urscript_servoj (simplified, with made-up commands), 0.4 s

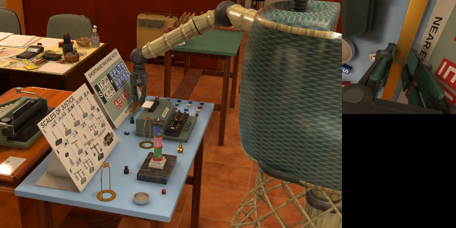R joints 91 48 54 68 -75 -58 -84, 851 -515 63, 0 0 -100, 99 16 0, 22. Torso joints 804. Base. Camera -140 1404 997, 35 -83 -42, -92 -40 3
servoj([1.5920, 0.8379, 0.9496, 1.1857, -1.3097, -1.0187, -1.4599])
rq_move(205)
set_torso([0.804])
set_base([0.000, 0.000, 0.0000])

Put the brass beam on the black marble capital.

servoj([1.7355, 0.8890, 0.9308, 1.4466, -1.3881, -1.0831, -1.2535])
rq_move(221)
set_torso([0.801])
set_base([0.000, 0.000, -0.0002])
